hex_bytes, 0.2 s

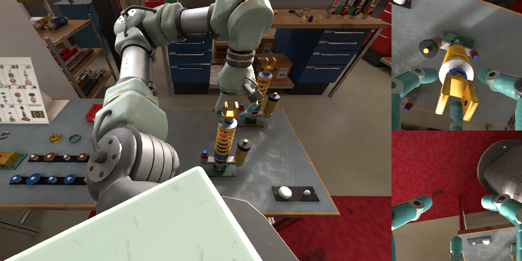R 452 240 -256, 0 100 0, -75 0 66, 73, tips 0 -44 146, 39 22 146, -38 22 146. L 100 318 359, 1 100 -3, -70 -2 -71, 57, tips 0 38 146, 31 -19 146, -31 -18 146. Base. Head 61 48. Camera 1371, 0 74 67, 100 0 0

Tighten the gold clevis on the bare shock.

8008008008008008007CC8008008008008008008008008007F77FB7F780080080095C800800800800800800800800800800800800800800
